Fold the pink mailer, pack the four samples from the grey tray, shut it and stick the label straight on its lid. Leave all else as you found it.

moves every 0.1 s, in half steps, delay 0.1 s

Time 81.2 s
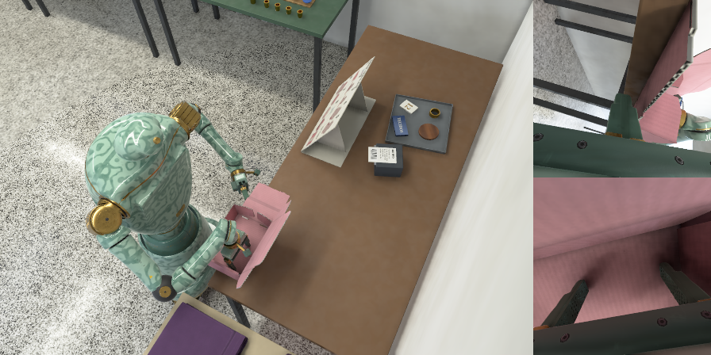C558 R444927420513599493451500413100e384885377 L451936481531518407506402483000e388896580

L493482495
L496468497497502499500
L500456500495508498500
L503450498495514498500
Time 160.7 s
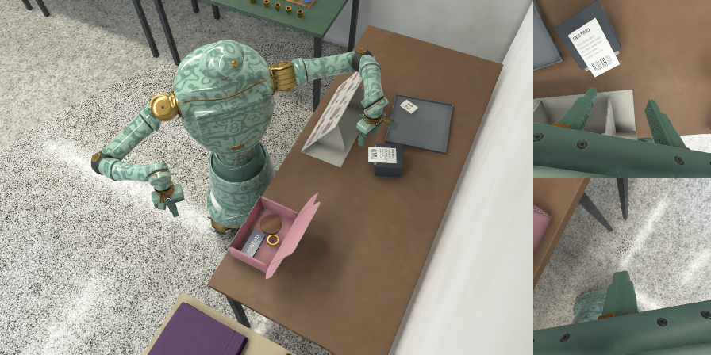C558 R386889452507597475404500472000e320857494 L574870518500600501426501433068e572835587

B471539500
B470541500
B469542500
B468543499
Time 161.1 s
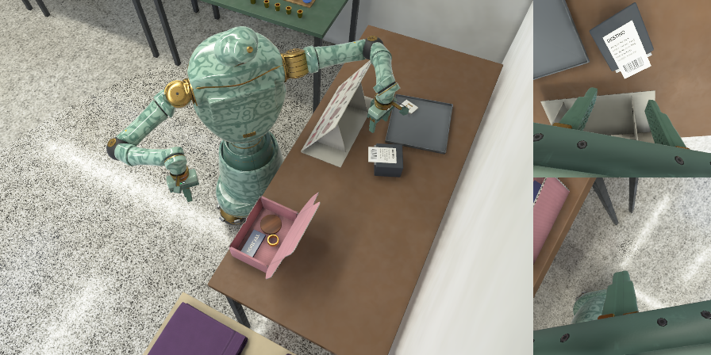C558 R399889468507597475404499472000e333857510 L587870534500600501426501432068e585835603

B467544499
B467544500
B467544500
B468543500
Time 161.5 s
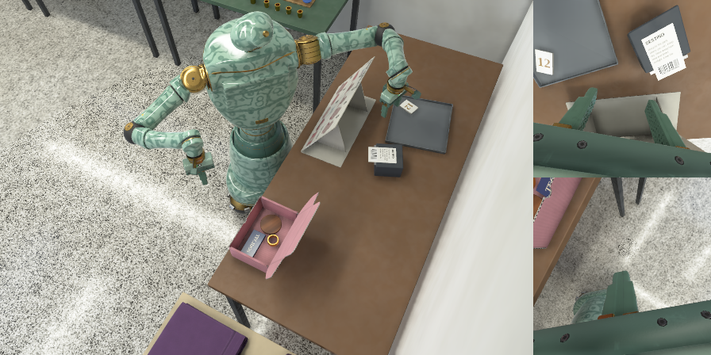C558 R413889487507597475404499472000e346857529 L601870553500600501426501433068e599835622

B469542500
B469541500
B470540500
B472538500
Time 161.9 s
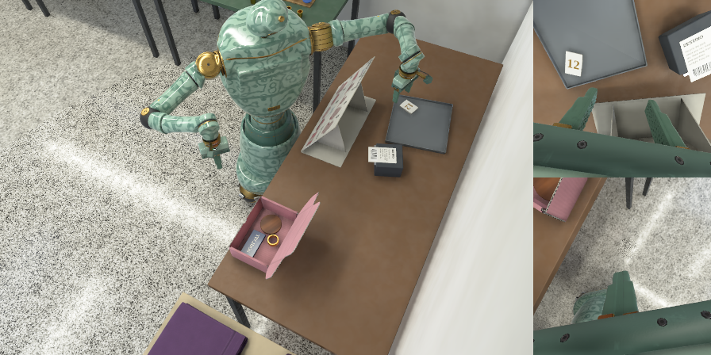C558 R426889504507597475404499472000e360857547 L615870570500600501426501433068e612835639

B474535500
B476532500
B479529500
B481526500
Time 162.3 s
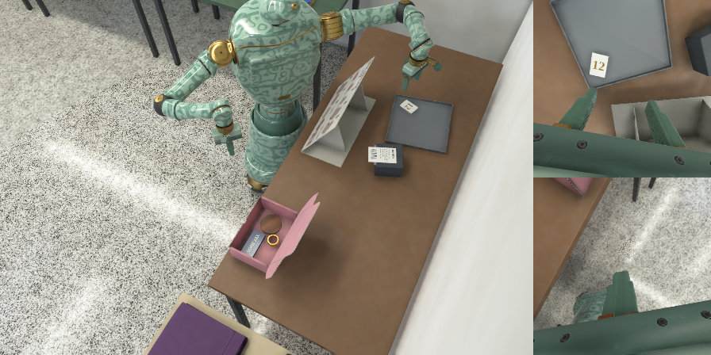C558 R438889519506597475404499472000e372857562 L626870585500600501426501433068e624835654

B483523500
B485519500
B488515500
B492512500
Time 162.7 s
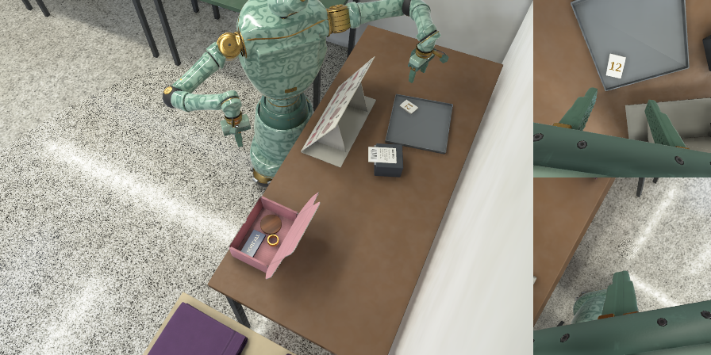C558 R445889529506597475404499472000e379857572 L634870595500600501426501433068e631835664

B495508500
hold
hold
hold
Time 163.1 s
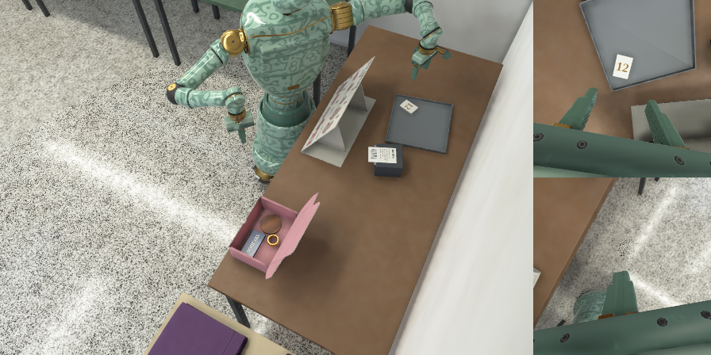C558 R448889533506597475404499472000e382857575 L637871599500600501426501433068e634835668

hold
hold
L499542502
L497584500
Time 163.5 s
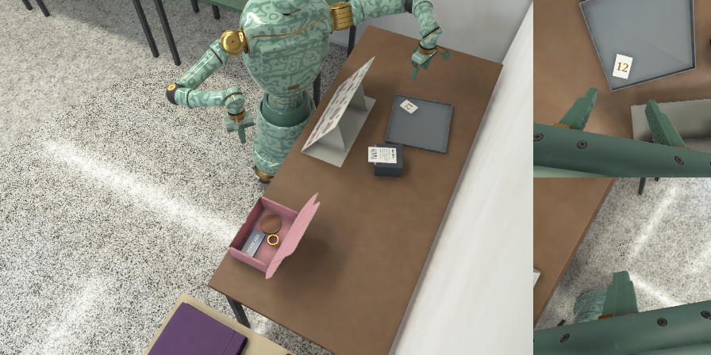C558 R448889532507597475404499472000e382857575 L637870598500600501426501433068e634835668

L499604502
L500602503
L497602503
L499600502
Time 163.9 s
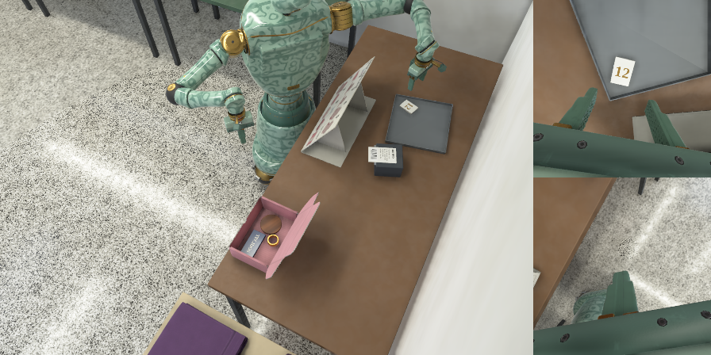C558 R448889532507597475404499472000e382857575 L636893598500600502426501433068e634839670

L499582502
L500558503
L499530502
L499510502
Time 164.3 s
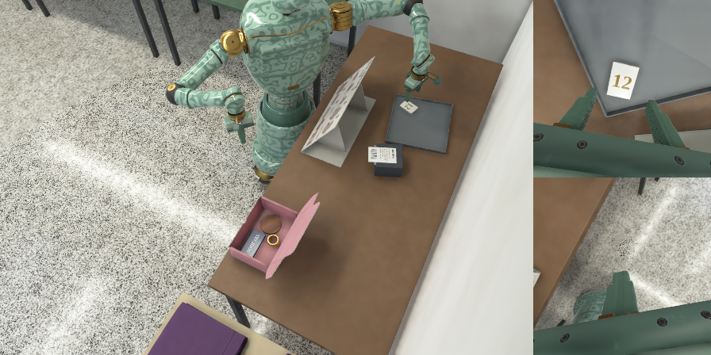C558 R448889532507597475404499472000e382857575 L636908599500600502426501433068e634840669

hold
hold
L500538500
L502574501498502499500
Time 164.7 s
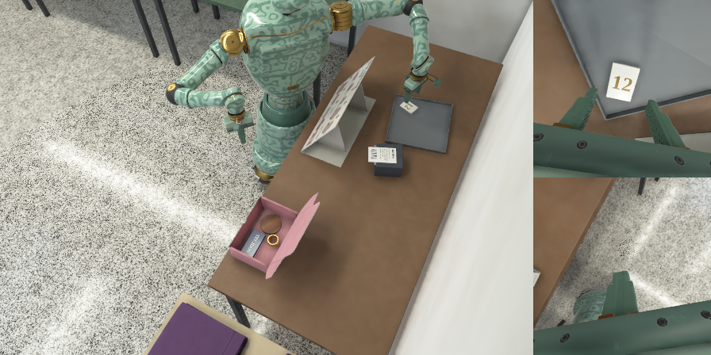C558 R448889532507597475404499472000e382857575 L636909599500600501426501433068e634840669

L502576501
L502558501
L500538500
L502522501
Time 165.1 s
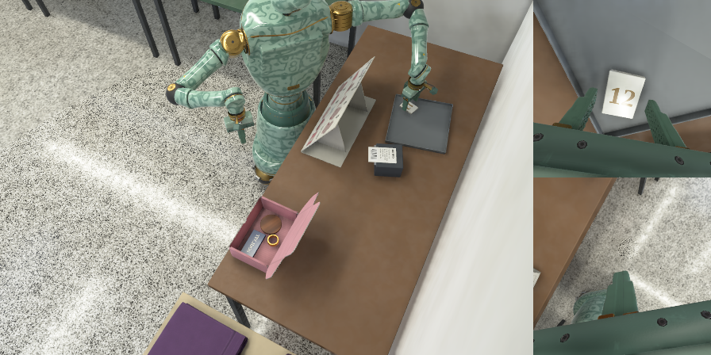C558 R448889532507597475404499472000e382857575 L636923599500600501426501433068e634841665

L499510502
hold
L500500500
hold
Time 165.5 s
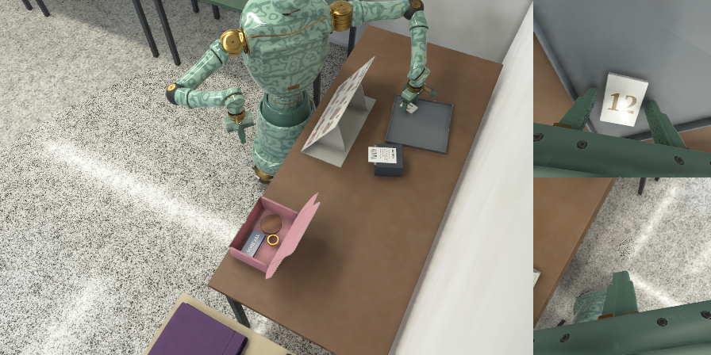C558 R448889532507597475404499472000e382857575 L636926599500600501426501433068e634842664

L500500500500500500460
L500498500500500500460
L499498502500500500460
L500498500500500500490
L500490500500500500490
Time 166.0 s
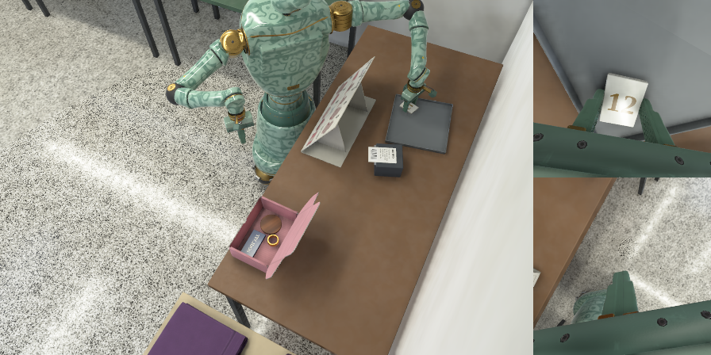C558 R448889532507597475404499472000e382857575 L636926599500600501425501433049e634842664

L500476500500500500490
L499450502
L499418502
L497398500
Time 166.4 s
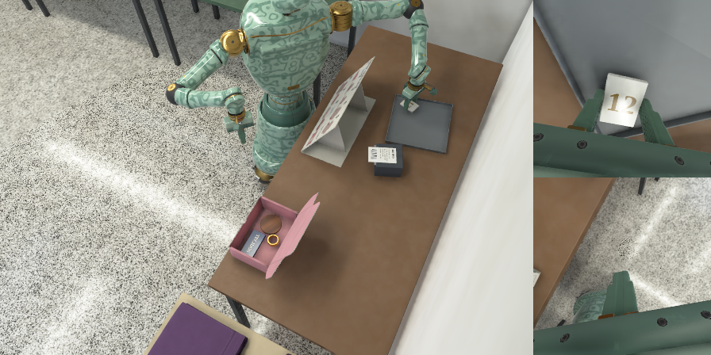C558 R448889532507597475404499472000e382857575 L636921598500600500426501433049e634841666

L494394495
L489394488502502501500
L484394482502508501500
L479396475502514501500
